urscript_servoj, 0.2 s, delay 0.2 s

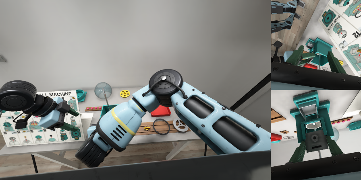R joints 103 -18 -117 103 -139 98 -49, 376 120 124, 82 -1 -57, 1 100 0, 59. L joints 99 74 -88 132 95 -72 -15, 345 250 194, 10 -32 -94, 95 31 0, 69. Torso joints 505. Base. Camera 113 -7 577, 74 -6 -67, -8 -100 0
servoj([1.7893, -0.3106, -2.0396, 1.8060, -2.4316, 1.7087, -0.8630]) # right
rq_move(118) # right
servoj([1.7255, 1.2879, -1.5283, 2.3057, 1.6596, -1.2504, -0.2547]) # left
rq_move(95) # left
set_torso([0.505])
set_base([0.000, 0.000, 0.0000])

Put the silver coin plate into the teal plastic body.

servoj([1.7869, -0.3078, -2.0376, 1.8061, -2.4286, 1.7030, -0.8632]) # right
rq_move(81) # right
set_base([0.000, 0.000, -0.0001])
